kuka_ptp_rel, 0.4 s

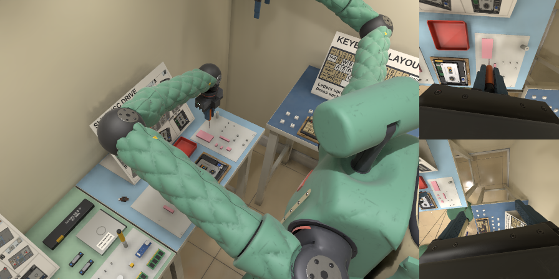R joints -27 88 54 105 95 -117 14, 543 -718 1225, 0 0 -100, 0 -100 0, 110. L joints 105 -7 -110 94 -76 68 -102, 590 -329 944, -1 0 -100, -29 -96 0, 15. Torso joints 662. Camera 174 535 1978, 27 -57 -78, -90 -44 0

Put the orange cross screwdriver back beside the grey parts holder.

R: PTP_REL {A1 0.00, A2 0.05, A3 -0.01, A4 0.03, A5 0.03, A6 0.01, A7 0.07}
L: PTP_REL {A1 -0.35, A2 -5.04, A3 0.15, A4 -6.98, A5 1.95, A6 0.39, A7 12.39}
L: GRIP(8.9)
